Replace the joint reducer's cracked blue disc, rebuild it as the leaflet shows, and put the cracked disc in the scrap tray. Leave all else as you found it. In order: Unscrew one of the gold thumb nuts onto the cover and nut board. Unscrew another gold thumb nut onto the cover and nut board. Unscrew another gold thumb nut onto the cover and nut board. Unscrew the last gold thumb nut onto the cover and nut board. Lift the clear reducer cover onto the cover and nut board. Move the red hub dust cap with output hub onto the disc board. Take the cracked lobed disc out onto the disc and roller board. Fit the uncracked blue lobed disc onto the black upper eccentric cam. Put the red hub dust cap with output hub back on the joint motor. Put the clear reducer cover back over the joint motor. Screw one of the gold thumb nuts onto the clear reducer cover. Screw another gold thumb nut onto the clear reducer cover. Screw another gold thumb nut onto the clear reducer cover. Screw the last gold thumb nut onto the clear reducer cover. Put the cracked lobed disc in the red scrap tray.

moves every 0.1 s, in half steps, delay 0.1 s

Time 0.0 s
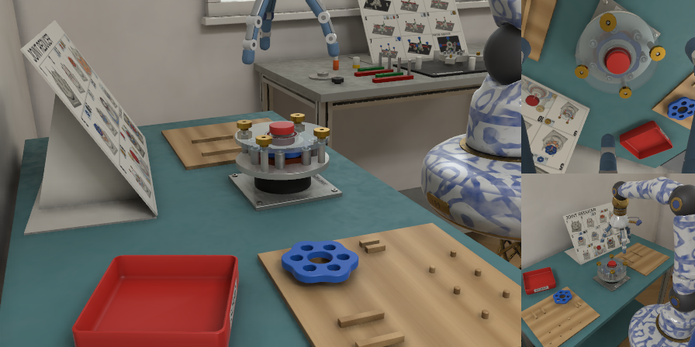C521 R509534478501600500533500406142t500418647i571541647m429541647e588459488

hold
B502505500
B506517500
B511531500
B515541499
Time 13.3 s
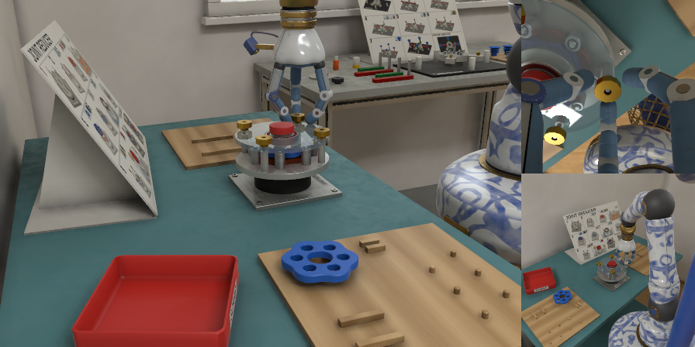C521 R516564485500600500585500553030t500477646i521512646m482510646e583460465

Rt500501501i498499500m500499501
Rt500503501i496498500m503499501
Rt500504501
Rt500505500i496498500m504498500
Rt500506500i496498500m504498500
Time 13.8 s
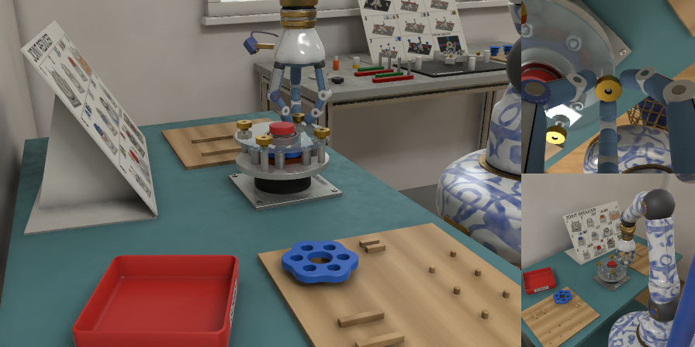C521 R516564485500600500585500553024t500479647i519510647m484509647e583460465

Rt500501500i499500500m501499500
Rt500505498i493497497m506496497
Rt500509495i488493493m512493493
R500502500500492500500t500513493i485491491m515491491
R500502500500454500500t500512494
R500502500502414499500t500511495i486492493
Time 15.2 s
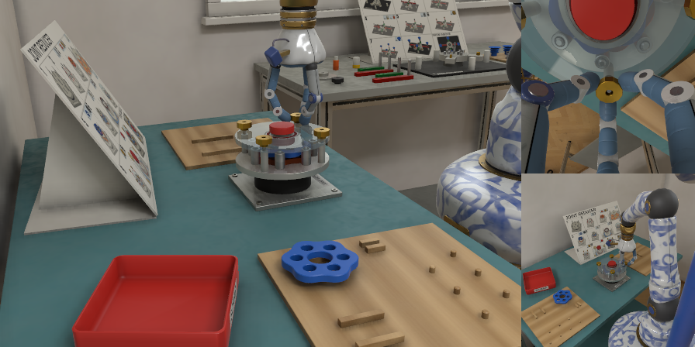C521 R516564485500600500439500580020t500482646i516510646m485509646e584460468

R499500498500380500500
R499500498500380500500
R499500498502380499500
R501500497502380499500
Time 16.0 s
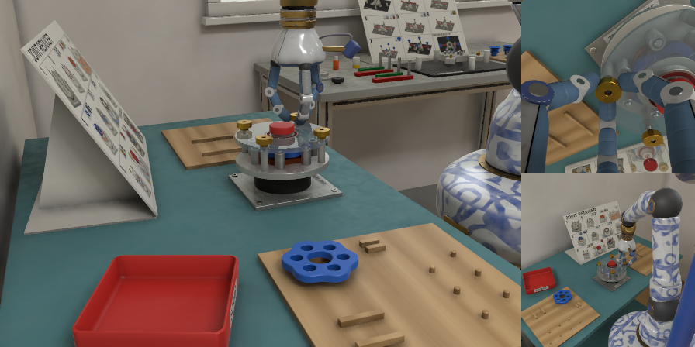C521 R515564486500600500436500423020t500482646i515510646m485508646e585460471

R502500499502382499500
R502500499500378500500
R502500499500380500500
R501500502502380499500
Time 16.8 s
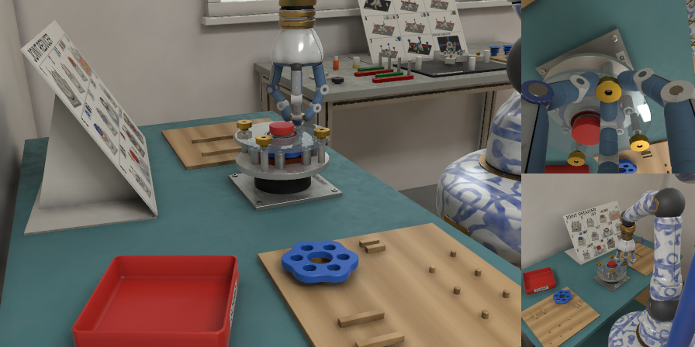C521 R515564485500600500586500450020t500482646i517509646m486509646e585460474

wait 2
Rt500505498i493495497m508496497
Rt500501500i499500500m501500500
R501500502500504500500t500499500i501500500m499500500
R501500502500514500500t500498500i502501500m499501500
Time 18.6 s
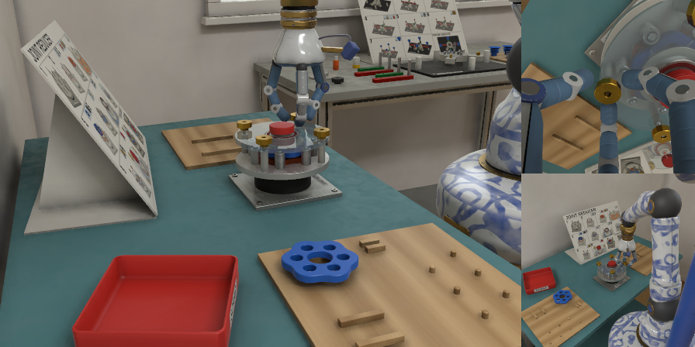C521 R515564485500600500411500454031t500476646i520512646m480512646e584460471

R500500500500620500500
R500500500498622501500
R500500500498622501500m499500500
R502500499500620500500
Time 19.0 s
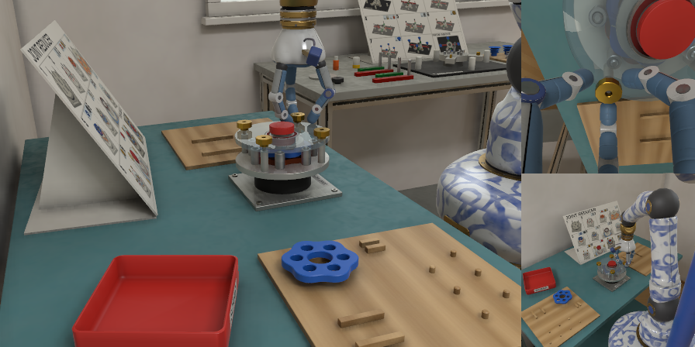C521 R515564485500600500409500541032t500476646i521512646m479512646e584460469

R500500500500620500500
R500500500498620501500
R500500500498618501500t500499501i501501501
R500500500500618500500
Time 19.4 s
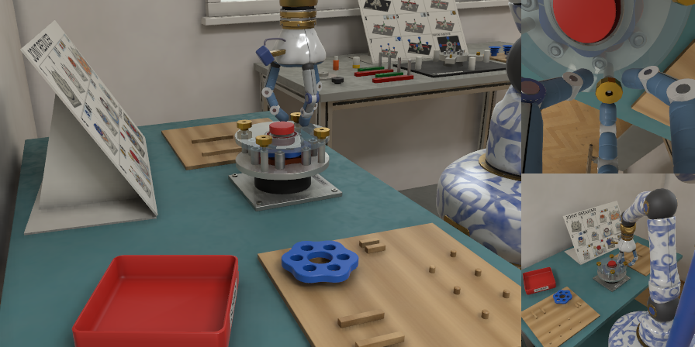C521 R516564485500600500475500597032t500476646i521512646m479512646e584460467

R500500500500620500500
R500502500500620500500
R500502500500614500500
R500502500500600500500
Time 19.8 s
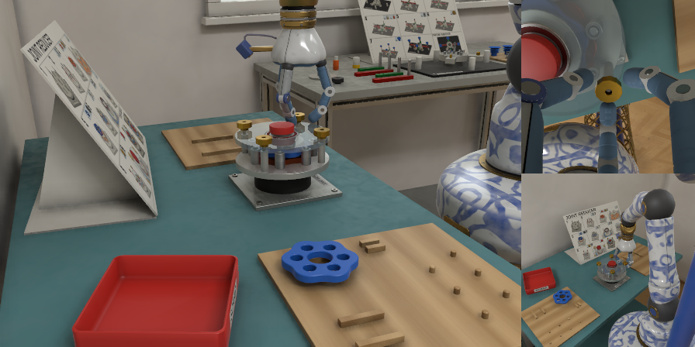C521 R516564485501600500559500580033t500476647i522512647m479512646e583460466

R500502500500562500500t500499500
hold
hold
hold
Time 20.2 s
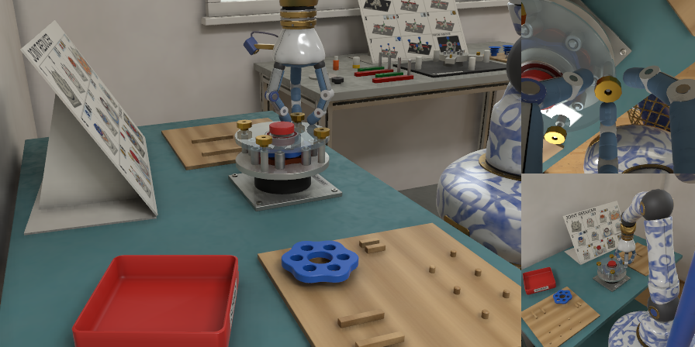C521 R516564485500600500585500553033t500476646i522512647m479512646e583461465

Rt500504501i495497500m503498501
R500500500500500500500
Rt500505500i495497500m504498500
R500502500t500506500i495497500m505497500
Rt500506500i499500500m505497500
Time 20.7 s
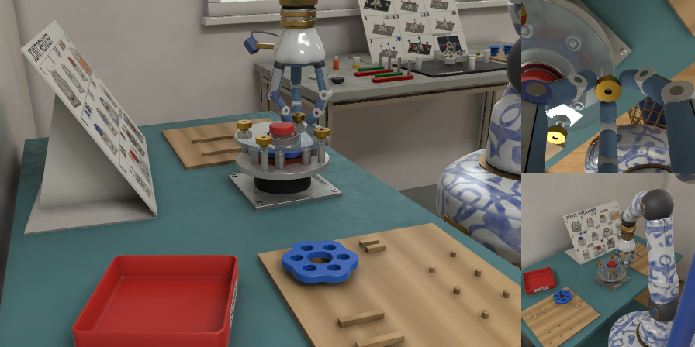C521 R516564485500600500585500552025t500480647i518510647m482510647e583460465

Rt500501499i500500499m504497500
Rt500504498i494497497m503498498
Rt500508496i488493494m508495495
Rt500513495i483490492m513493493
Rt500514494i482489491m515492492
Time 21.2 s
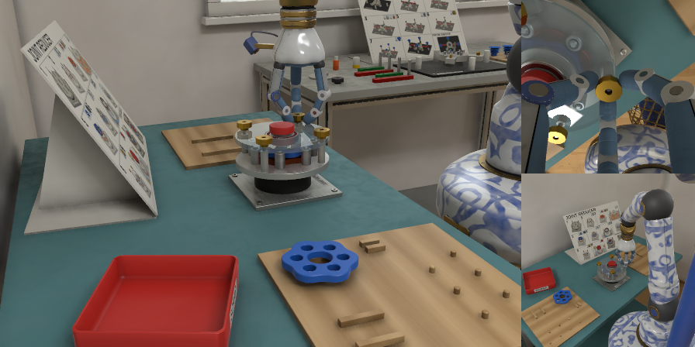C521 R515564485500600500585500552022t500481647i517510647m485509646e583461464

R500502500500474500500
R500502500500430500500
R502502499502398499500i484489491
R502502499502384499500
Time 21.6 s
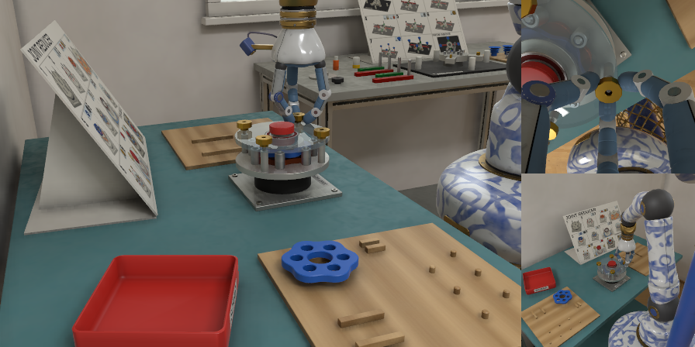C521 R515564485500600500571500571020t500483647i515510647m485508646e583460465

R500502500502380499500
R500502500500378500500i486485491m516494492
R502502499500376500500
R500502500502376499500
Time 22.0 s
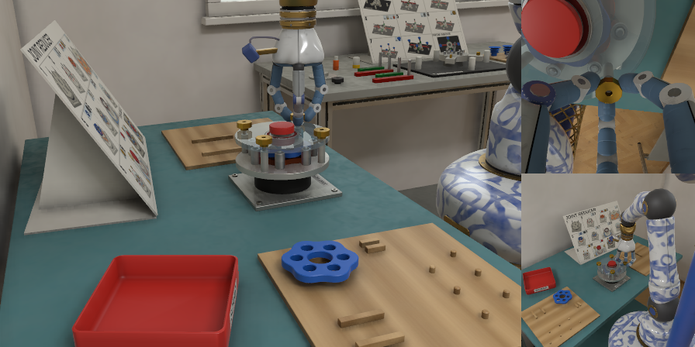C521 R515564485500600500492500600020t500483647i515511647m484508646e583460467

R500502500502376499500
R500502500502378499500
R500502500500378500500
R500502500500378500500
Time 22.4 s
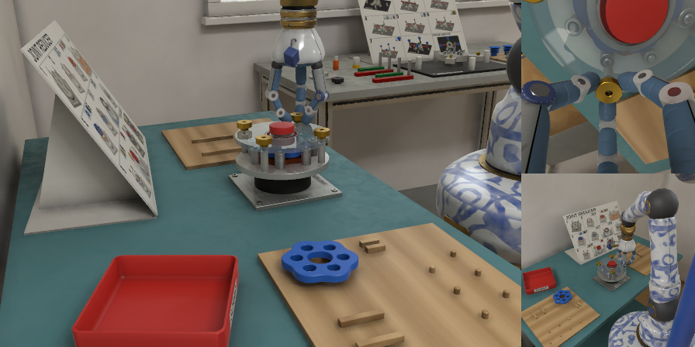C521 R515564485500600501417500556020t500483647i515510647m484508646e584460468

R500500500502376499500
R499500498502378499500
R501502497502378499500
R502500499500380500500i487486491m517494491
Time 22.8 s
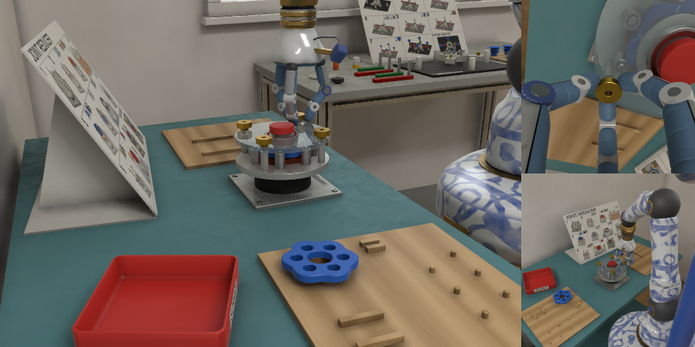C521 R515564486500600500405500469020t500483647i515510647m484508646e584460470

R502500499500378500500
R500500500502380499500
R502500499503380501500
R502500499500378500500
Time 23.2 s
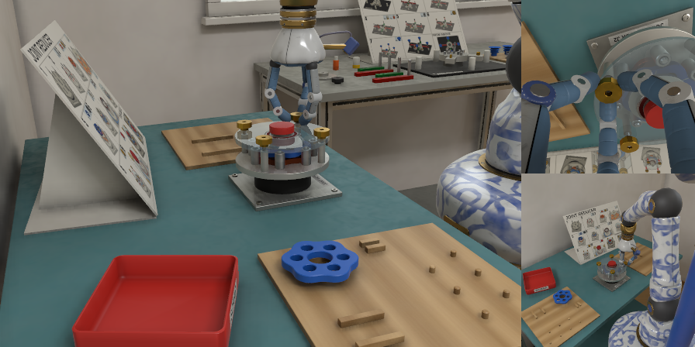C521 R515564486500600500464500407020t500483647i516509647m485509646e584460471

R502500499500378500500
R502500499502378499500
R502500499503380501500
R501500502500384500500i486488492m516493492
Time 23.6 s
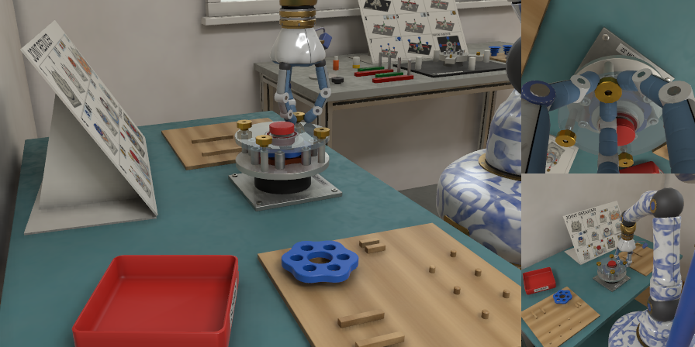C521 R515564485500600500550500414020t500482647i516509647m485509646e585460473

R501500502500412500500
R501500502500458500500
hold
hold
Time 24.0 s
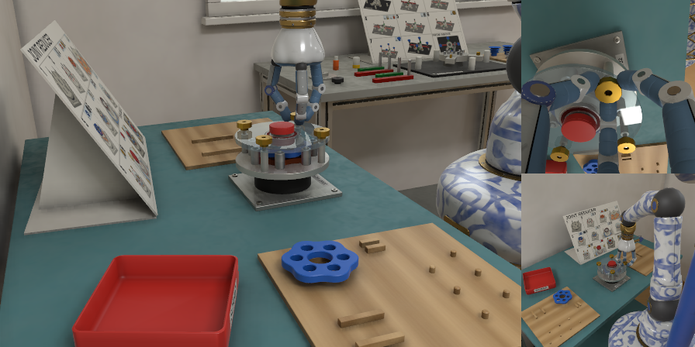C521 R515564485500600500591500459020t500482647i516509647m485509646e585460474

Rt500510495i489491494m512494494
R501500502500502500500t500503498i496497498m504498498
R501500502500504500500t500499500i501500500m499500500
R500500500500514500500t500499500i501500500m499501500
R500502500500548500500t500499500i502501500m499501500
R500502500500586500500t500498500i502501500m499501500
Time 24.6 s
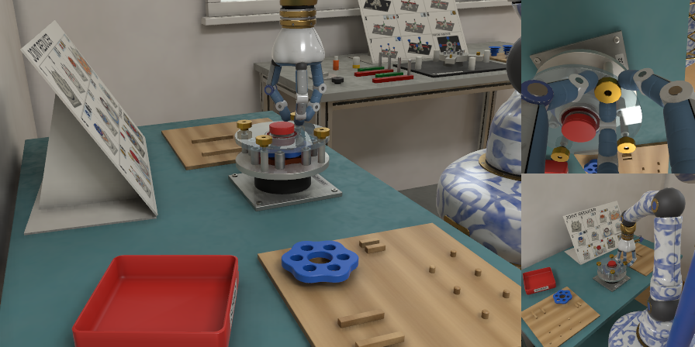C521 R515564485500600500589500455023t500480647i517510647m483509646e585460474

R501500502500608500500t500494500i505503500m495503500
R500500500498616501500t500494500i504503500
R500500500498620501500i502502500m497502500
R500500500499620498500t500500499
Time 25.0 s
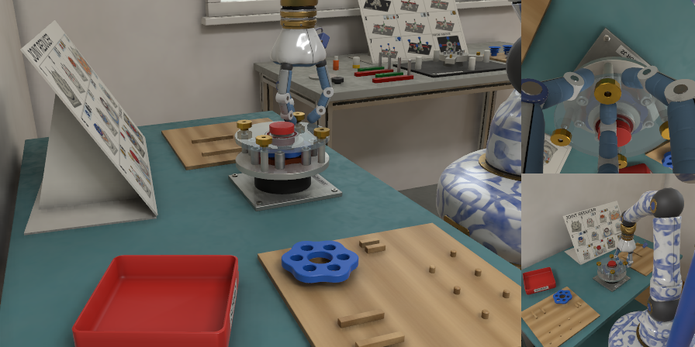C521 R515564486500600500536500407033t500475647i522511647m480512646e585460472

R498500497499620498500t500501500i497503499
R497500495498620501500i495508500
R497500495498620501500i495511500m499500500e500500500
R500500500498620501500i499503500
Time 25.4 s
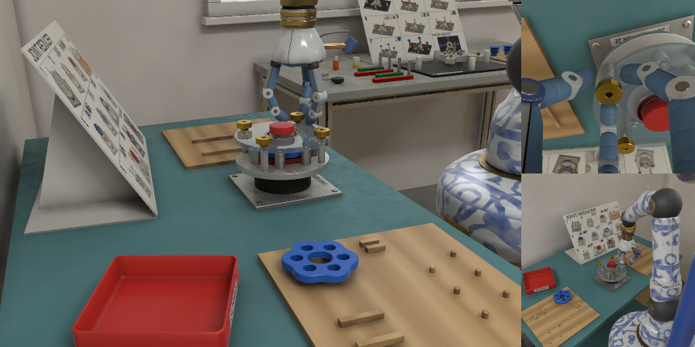C521 R515564485500600500450500414033t500475647i522510646m479513646e584460471

R500500500500620500500
R501500497500620500500
R500500500498620501500
R501500502498622501500
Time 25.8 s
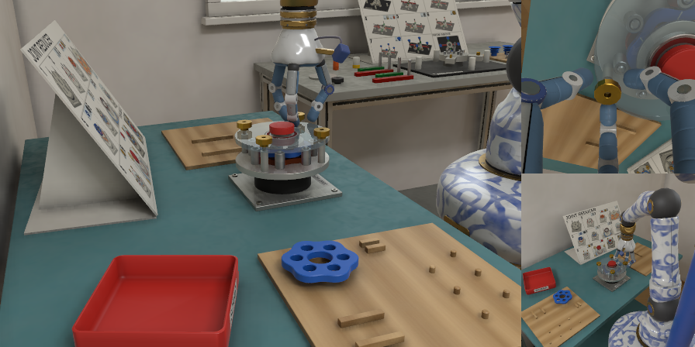C521 R515564485500600501401500485034t500475647i521513646m478513646e584460470

R500500500500620500500i501500500
R498500497500620500500
R500500500498620501500
R501500502498618501500
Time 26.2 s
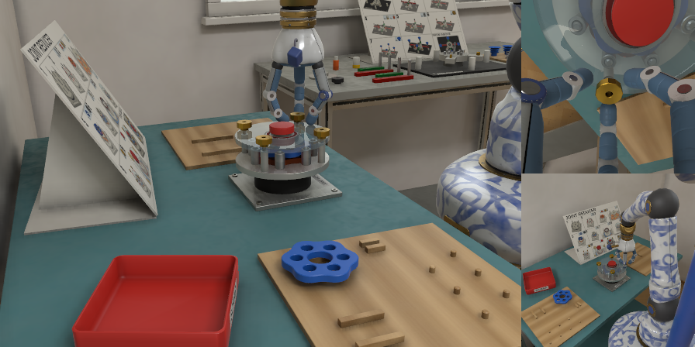C521 R515564485500600501427500569034t500475647i522513646m478513646e584460468

R500500500498620501500
R499500498500622500500
R500500500500622500500
R500500500500620500500
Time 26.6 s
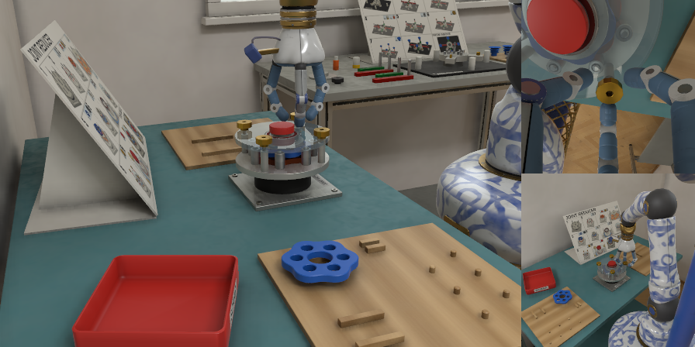C521 R515564485500600500507500600034t500475647i522513646m478513646e583460467

R502500499498614501500
R500500500498600501500
R500500500500564500500
R500500500
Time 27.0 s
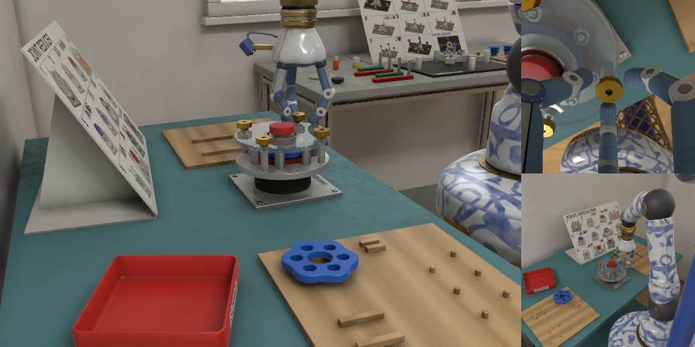C521 R516564485500600499579500561034t500475647i522513646m478513646e583460465

R500500500500504500500
hold
Rt500503499i498499500m502499500
Rt500505500i496498500m504498500
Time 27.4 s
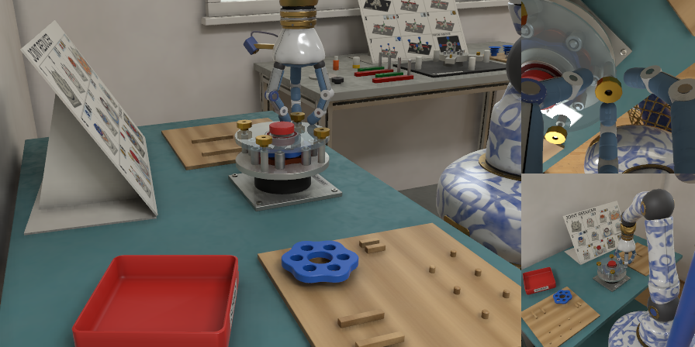C521 R516564485500600500585500553034t500475647i522513646m478513646e583460465

Rt500505500
Rt500504500i496498500m504498500
Rt500505500i496498500m504498500
Rt500501500i496498500m504498500
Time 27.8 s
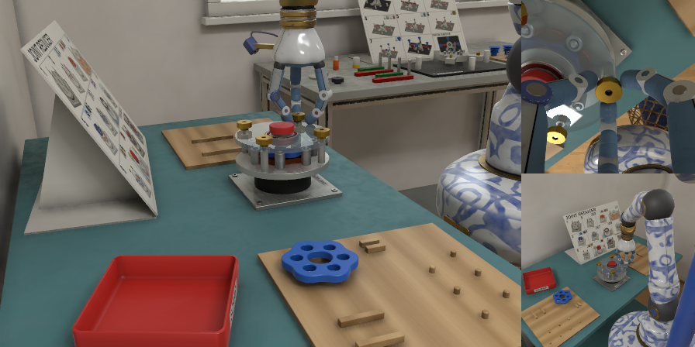C521 R515564485500600500585500553025t500480647i518511647m483511646e583460465

Ri501500500m504497500
Rt500504499i497498499m502498499
Rt500509496i491494495m507496496
Rt500513494i485492492m512493493
R500500500500492500500t500510496i488493495m509494495
R501500502502454499500i489494495
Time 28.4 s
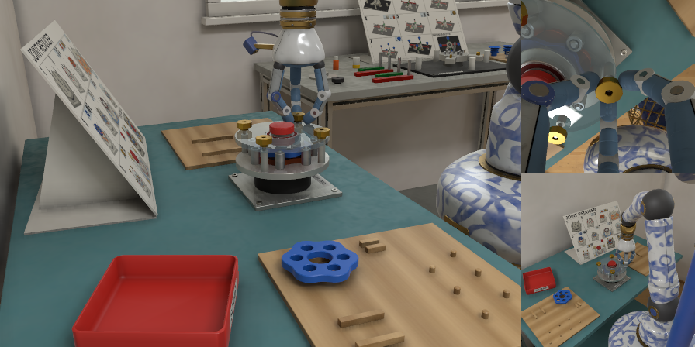C521 R515564485500600500584500554021t500482646i517510646m485509646e583460465

R501500502502414499500
R502500499500390500500i490492495m511495495
R502500499500382500500t500511495i489491494m513495494
R500500500502380499500t500512495i488490493m514494493
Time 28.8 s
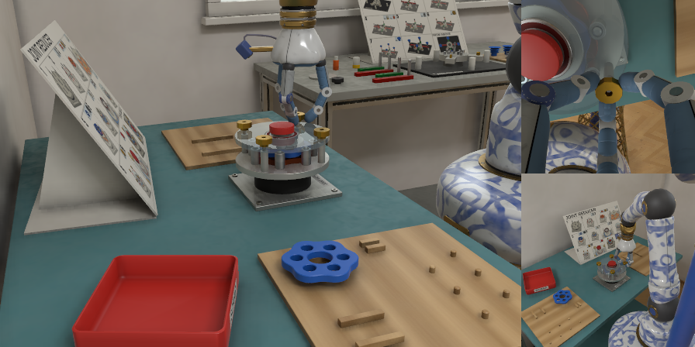C521 R515564485500600500536500593020t500482647i516511646m484508646e583460466

R500500500502378499500t500512494i486489492m514493492
R500500500500380500500
R500500500500380500500m515493492
R500498500500378500500
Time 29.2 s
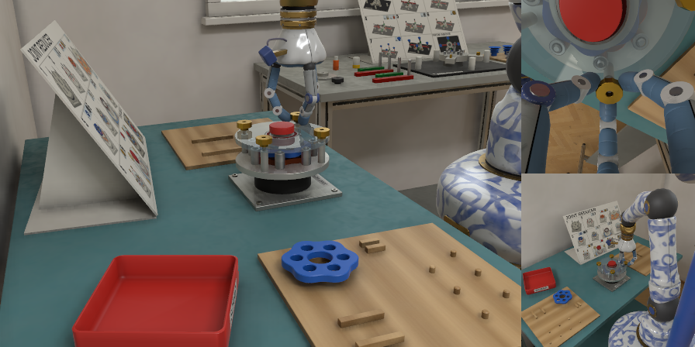C521 R516564485500600500449500586020t500483646i516511646m485509646e584460468

R500498500500380500500
R500500500502380499500
R499500498502380499500
R499498498500380500500
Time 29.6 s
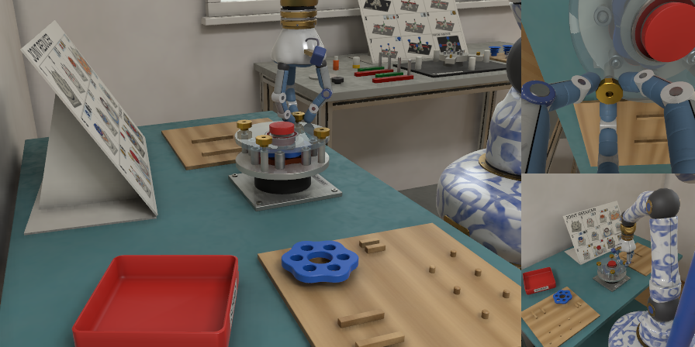C521 R516564486500600501401500514020t500483646i516511646m485509646e584460469

R500498500500378500500
R500500500500380500500
R499500498502378499500i488488492
R501498497503380501500
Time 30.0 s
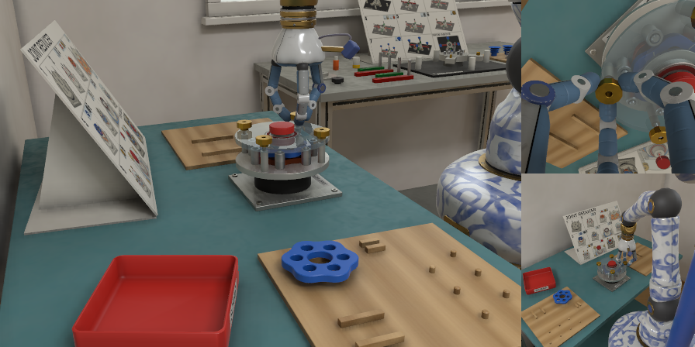C521 R515564486500600500428500431020t500483646i515510646m484509646e584460471

R502498499500378500500
R502500499500378500500
R502500499500380500500
R502498499502380499500
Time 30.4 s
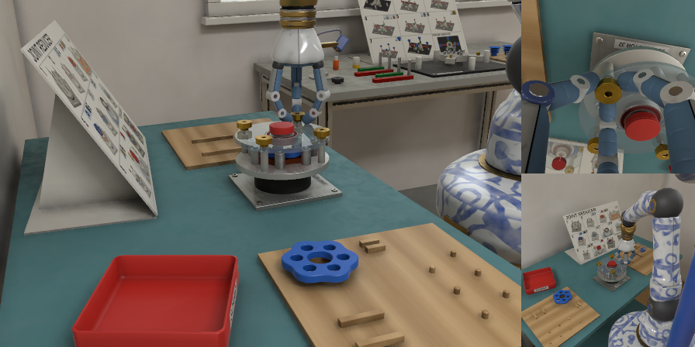C521 R515564485500600500509500400020t500482646i516509646m484508646e585460472

R500498500502380499500
R500498500500384500500
R501500502500396500500
R501500502501434502500
